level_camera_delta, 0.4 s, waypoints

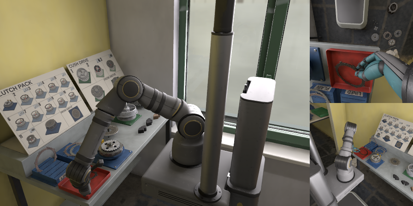R -294 701 770, -33 35 88, 12 94 -33, 0, tips 13 33 104, 19 45 105, 6 44 105. Base. Camera 744, -1 42 91, 100 2 0

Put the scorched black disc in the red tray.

R500504504479500492504t500497500i500502500m500502501
